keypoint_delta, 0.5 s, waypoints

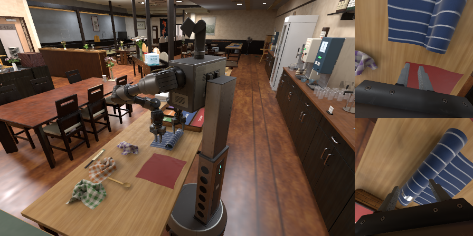R 13 750 1252, 0 100 0, -87 0 -50, 76. L -136 739 1089, 0 100 0, 93 0 -36, 23. Base. Camera 841, 0 45 89, 100 0 0

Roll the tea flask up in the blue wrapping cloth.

R496502488491499537508499463 L454496473505499498495499502 B500500500
